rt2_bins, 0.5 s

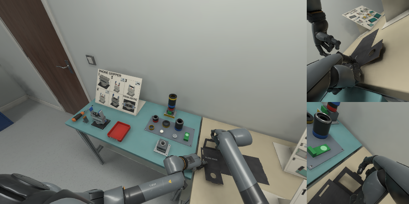R 597 -205 73, -9 -1 -100, 99 13 -9, 32, tips 17 13 110, 27 79 110, 6 44 75, -13 40 67. L 462 -120 -11, 22 -25 -94, -62 72 -33, 0, tips 35 -77 95, 30 -111 121, 6 -40 65, -13 -37 59. Base. Camera 128 27 730, 71 24 -66, 32 -95 0

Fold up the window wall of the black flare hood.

0 89 124 127 128 128 128 173 128 128 128 128 130 129 128 128 128 128 128 128 128 128 128 128 128 128 255 128 128 128 128 128 127 128 128 128 128 128 128 128 128 128
